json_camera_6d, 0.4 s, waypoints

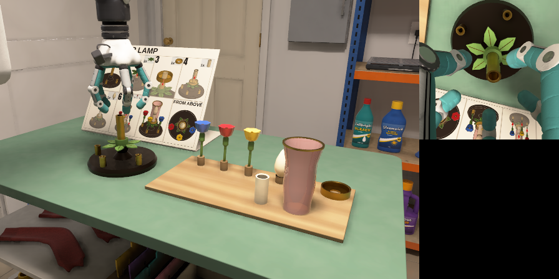R -210 -85 806, -1 94 33, -48 -30 83, 69, tips 0 -43 147, 40 -13 146, 25 35 146, -25 34 146, -40 -13 146. Base. Camera 338, 1 -95 -33
{"arm": {"position": [-0.210, -0.085, 0.806], "rotation": [-0.878, 0.153, -0.453, -0.478, -0.295, 0.827], "gripper": 0.069, "thumb": [0.000, -0.043, 0.147], "index": [0.040, -0.013, 0.146], "middle": [0.025, 0.035, 0.146], "ring": [-0.025, 0.034, 0.146], "little": [-0.040, -0.013, 0.146]}, "base": [0.000, 0.000, 0.000]}

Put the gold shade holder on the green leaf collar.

{"arm": {"position": [-0.139, -0.115, 0.774], "rotation": [-0.879, 0.147, -0.455, -0.478, -0.291, 0.829], "gripper": 0.070, "thumb": [0.000, -0.043, 0.146], "index": [0.040, -0.013, 0.146], "middle": [0.025, 0.034, 0.146], "ring": [-0.025, 0.035, 0.146], "little": [-0.040, -0.013, 0.146]}, "base": [0.000, 0.000, 0.000]}
